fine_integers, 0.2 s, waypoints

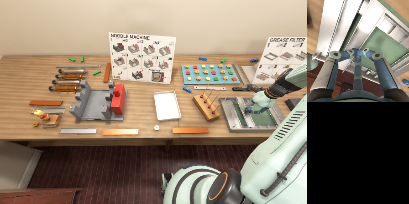R 395 -339 56, 0 6 -100, 1 -100 -6, 0, tips 0 -10 145, 5 4 145, -6 4 144. Base. Head 0 57. Camera 38 210 696, 54 0 -84, 0 -100 0
39490,-33863,5556,-30837,-173,41,0,0,-974,14536,517,364,14480,-599,361,14448,0,0,0,13,10016

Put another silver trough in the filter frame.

39262,-34059,3266,-30887,-182,33,82,0,-77,14136,-583,-336,13780,492,-251,13748,47,16,-8,17,10013
